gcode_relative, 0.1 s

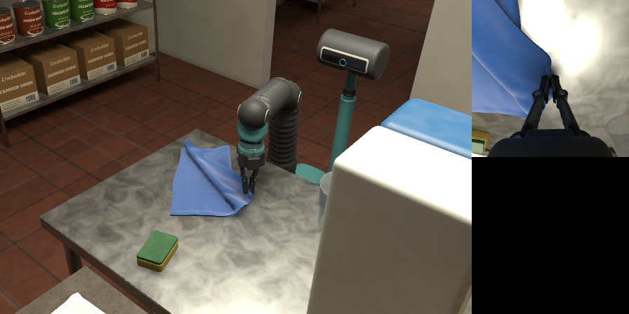R 463 144 918, 0 0 -100, -73 68 0, 5. Camera 1377 789 1769, -66 -50 -56, -63 78 4

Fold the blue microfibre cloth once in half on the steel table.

G91 G1 X0.0 Y0.0 Z0.0 A0.0 B0.0 C0.0 S0.0
